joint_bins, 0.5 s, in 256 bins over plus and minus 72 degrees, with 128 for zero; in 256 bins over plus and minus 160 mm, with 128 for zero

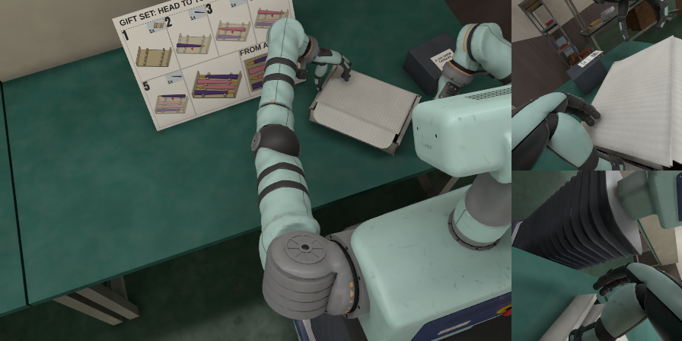R joints 29 49 -18 114 137 -121 -54, 370 -202 100, 22 20 -95, -76 65 -3, 60, tips 13 3 105, 17 75 105, 3 76 105. L joints 71 3 -19 35 99 -99 -28, 556 -48 76, -22 -7 -97, -6 100 -6, 59, tips 13 -3 105, 18 -76 105, 3 -74 105. Torso joints 250. Base. Camera -75 312 1065, 42 -9 -90, -32 -95 -5

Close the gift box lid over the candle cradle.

122 116 127 112 117 127 110 189 128 128 128 128 128 128 128 128 128 128 128 128 128 128 128 128 186 128 128 128 128 128 128 129 127 128 128 128 128 128
